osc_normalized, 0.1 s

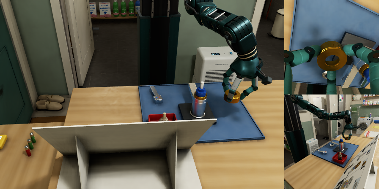R 645 109 1004, -4 -16 -99, -24 -96 16, 46, tips 0 -31 152, 27 16 152, -28 16 152. Base. Camera 1336 -332 1546, -80 13 -58, 16 99 0

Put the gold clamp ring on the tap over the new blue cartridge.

[0.005, 0.002, 0.055, 0.000, 0.000, 0.000, 0.58, 0.000, 0.000, 0.000, 0.000, 0.000, 0.000, 0.000, 0.000, 0.000, 0.000, 0.000, 0.000]
